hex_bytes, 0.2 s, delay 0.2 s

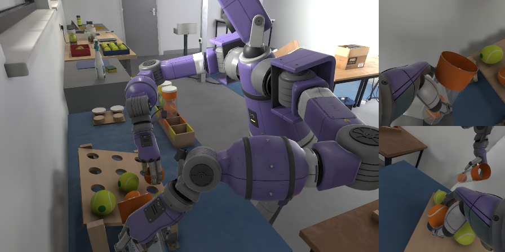R -113 531 679, 0 100 0, 31 0 -95, 55, tips 15 12 125, 24 83 125, 6 82 125, -10 40 60. L -89 479 378, -7 99 14, 89 0 46, 67, tips 15 -6 124, 24 -88 125, 6 -88 125, -10 -43 55. Base. Camera 668, 0 46 89, 100 0 0

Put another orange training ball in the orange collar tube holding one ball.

93790A7057A987A9838CD7FE7BE80C80681480080082280E800800800800800800800800800755800800800800800800800800800800800800800800800
